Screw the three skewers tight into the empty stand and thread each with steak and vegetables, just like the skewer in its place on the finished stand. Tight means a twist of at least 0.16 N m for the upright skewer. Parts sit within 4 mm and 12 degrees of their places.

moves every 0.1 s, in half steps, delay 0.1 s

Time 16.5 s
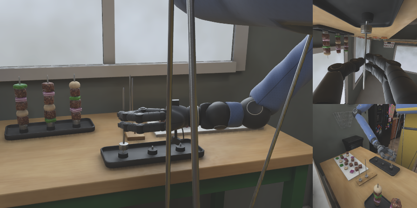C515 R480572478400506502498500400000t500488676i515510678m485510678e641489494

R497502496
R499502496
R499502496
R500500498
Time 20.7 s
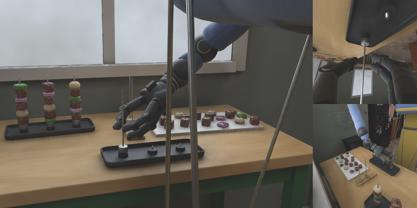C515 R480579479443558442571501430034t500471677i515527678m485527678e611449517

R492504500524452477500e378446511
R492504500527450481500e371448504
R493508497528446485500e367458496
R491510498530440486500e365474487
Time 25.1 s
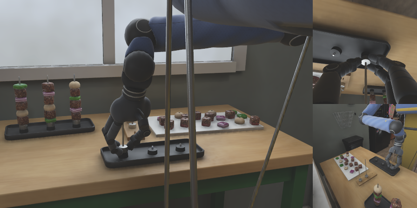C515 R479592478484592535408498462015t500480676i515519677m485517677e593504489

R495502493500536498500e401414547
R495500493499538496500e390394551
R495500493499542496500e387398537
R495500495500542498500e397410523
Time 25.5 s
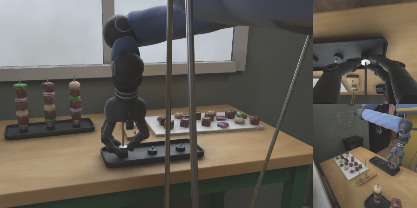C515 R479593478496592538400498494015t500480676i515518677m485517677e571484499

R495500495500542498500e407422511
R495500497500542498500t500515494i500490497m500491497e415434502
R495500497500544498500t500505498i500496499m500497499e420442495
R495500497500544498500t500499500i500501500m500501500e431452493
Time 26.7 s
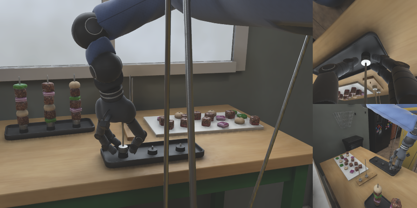C515 R478593478509592537403499524034t500471676i515528678m485528678e547461501

R506498497500432500500
R506496499498426500500
R506498499498426500500
R504496499500430500500e564462535
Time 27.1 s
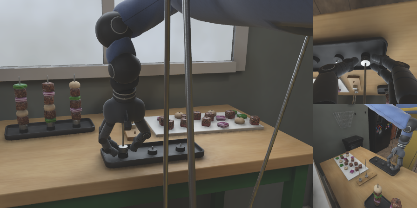C515 R479593478489592537404500471034t500471676i515528678m485528678e558455508

R502496500498432502500e561452533
R500498500498430502500
R502496502498428500500e560448529
R504496501498428500500e551446525
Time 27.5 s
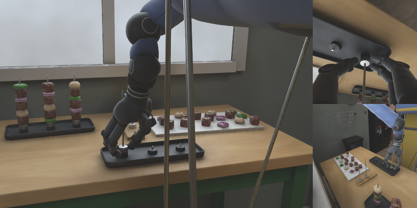C515 R479593477473593527431501427034t500471676i515527678m485528678e568445514

R502496502498426502500
R502498502496424503500e538450517
R501496504496420501500
R499496504498414500500e508448509
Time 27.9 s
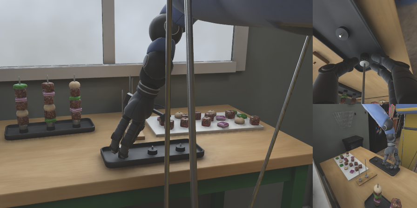C515 R479593478463593507482500402034t500471676i515527678m485528678e574433517

R499496504498406502500
R497496505498400500500e467454496
R495498505498396500500e436450486
R493496505498394500500e423460480
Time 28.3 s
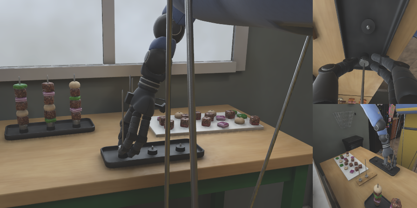C515 R479593478468593480553500415034t500471676i515527678m485528678e566422516

R493496503498392500500
R494498501498394498500
R492494501500396498500
R493496497500398498500e418520464
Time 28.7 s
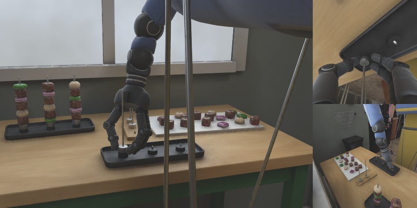C515 R479593479492592463598500479034t500471676i515527678m485528678e548418510

R493496495500402498500e417520459
R493496495502404498500e407516450
R491498494502402498500e404518443
R490496492502402498500e408520442
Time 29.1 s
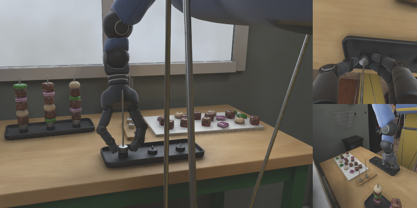C515 R479593479519593467586500551034t500471676i515527678m485528678e530421500

R494498491502402498500e416518441
R497498493502406498500t500502501i500497501m500496500e422512441
R497498493502422498500t500511501i500489501m500489500e445514455
R499498492502442498500t500504499i500497499m500496499e471518473
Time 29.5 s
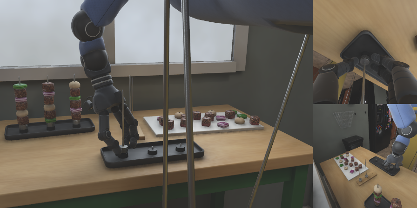C515 R478593479535593486536500593028t500474677i515525679m485524678e516423491

R499498494502470498500t500502500i500497500m500498500e490520488
R500498498502496500500t500503499i500497499m500498499e507524505
R502500500502520500500t500511497i500491498m500492498e537544526
R500498502500540500500t500518494i500486496m500487496e569566544
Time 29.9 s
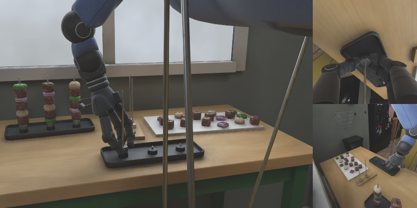C515 R478593478536593489529499596019t500478676i515521678m485519677e519428492

R503498504500558500500t500519493i500485495m500487496e589572550
R505498505500572500500t500516494i500487496m500490497
R507498503500582500500t500518492i500486495m500489496
R507500503500594500500t500521491i500485494m500488495
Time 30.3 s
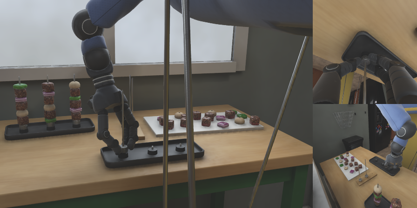C515 R478593478526593473573499569016t500479676i515518678m485517677e540440503

R509500502500602500500
R510498500498604500500
R510498498498604500500
R509498496498606500500
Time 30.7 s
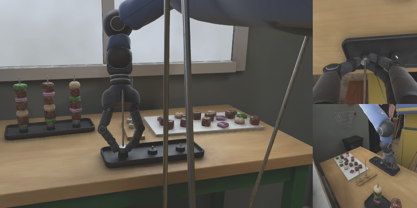C515 R478593479500593462600499499015t500479676i515518677m485516677e571453512

R509498496498608502500
R511498494500608502500
R511498492500608500500e625562485
R508498488498608502500e604560479
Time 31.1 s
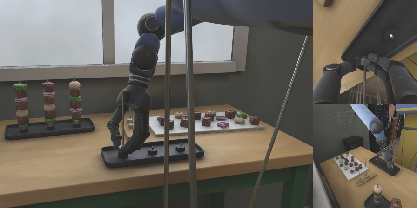C515 R479593479473593474568499427015t500479677i515517677m485516677e600467511

R506498489500606502500i500488496
R504498487500602502500
R502498487500598502500
R502498487500592502500
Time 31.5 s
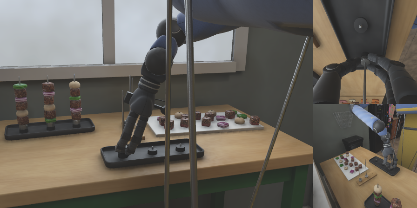C515 R479593478462593504488499401015t500479676i515517677m485517677e613480505

R500498488500586500500e489550474
R498498488500580500500e471544475
R498498488502568500500e465542476
R498498490502558500500e459540475
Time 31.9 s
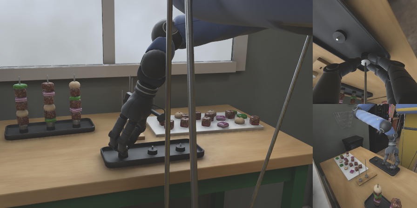C515 R479593478469593521442499419015t500480676i515518678m485518677e608490499

R496498491502556500500i500486495m500485495e449536477
R496498491502552500500e440522485
R496498491502542498500e443516486
R495498493502536498500e448518483
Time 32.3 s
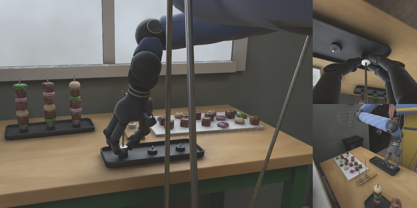C515 R479593478478593531416498445015t500481676i515518678m485519678e598496496

R495498493502534498500e450520483
R495498493502534498500e446520482
R495500493502534498500e442502493
R493500493502534498500e421454521
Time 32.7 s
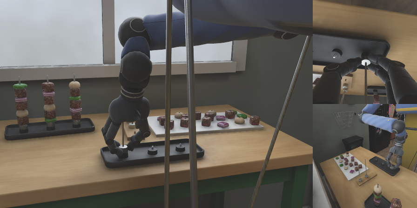C515 R479593478487593535405498468015t500481676i515518678m485518678e588499493

R493500493502538498500e398410542
R493498493500542498500e389396539
R493498495500542498500e393404526
R495498495500542498500e403420512
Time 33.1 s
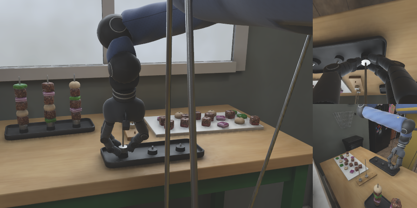C515 R479593478498592538400498497015t500480676i515518678m485518678e566479500

R495498497500544498500t500515494i500490497m500489496e413432502
R496498499500546498500t500505498i500496499m500496499e420442495
R496498499500544498500t500499500i500501500m500501500e431452493
R496498499500528498500t500498500i500502500m500502500
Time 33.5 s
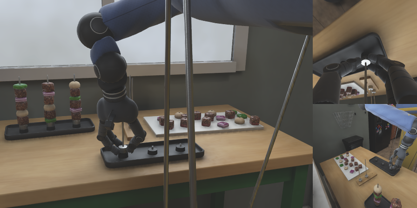C515 R478593478510592537405499530017t500479676i515518678m485519678e550467500

Rt500497500i500504500m500503500
Rt500497500i500505500m500504500
Rt500493500i500509500m500508500
Rt500495500i500509500m500506500
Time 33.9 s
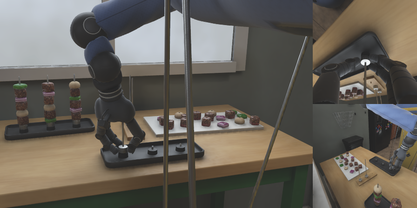C515 R478593478512592536406499534026t500474677i515523678m485523678e548466500

Ri500505500
Ri500501500
R499500494
hold
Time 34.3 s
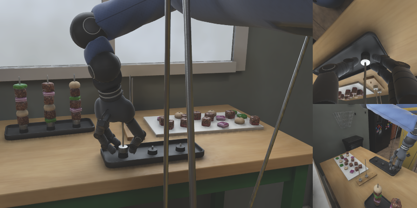C515 R478593477512592536406499534034t500471677i515528678m485527678e548466499

hold
hold
R499498496500478500500e492460512
R501498496500454500500
R502496498500436500500
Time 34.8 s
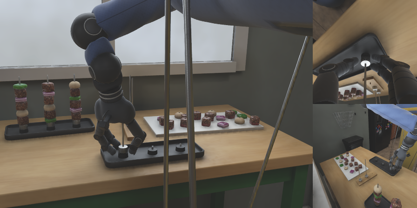C515 R478593477508592538403499523033t500471677i515528678m485527678e547460501

R506498499500428500500
R506496501500426500500
R506498499498428500500e568462538
R504498499498430500500
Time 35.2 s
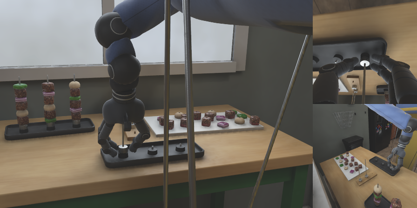C515 R479593477489592537404500470034t500471677i515528678m485527678e559454508

R502496500498430502500e565450535
R502496502498430502500
R502496502498428500500e554444529
R502496502496426501500
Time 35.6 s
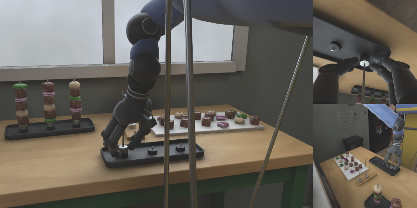C515 R479593477473592526432501426034t500471677i515528678m485527678e569443514

R501494504496424503500e540446519
R503496504498422502500
R500496502498416502500e514452510
R499498504498410500500
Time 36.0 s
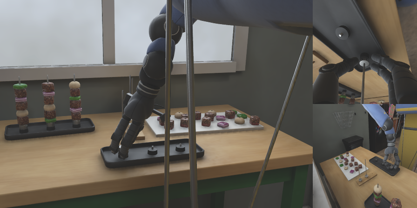C515 R479593477462593503492500400034t500471677i515528678m485527678e573432517

R497496507498404500500e475452499
R497496505498398500500
R494496503498394500500
R494496503498392498500e423476478
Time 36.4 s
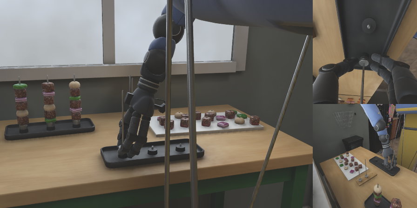C515 R479593478468593480555500416034t500471677i515528678m485527678e563421515

R494496503498394498500e422490474
R493496503500396498500e421504470
R492496500500398500500e414506463
R491496498500400498500e404510455
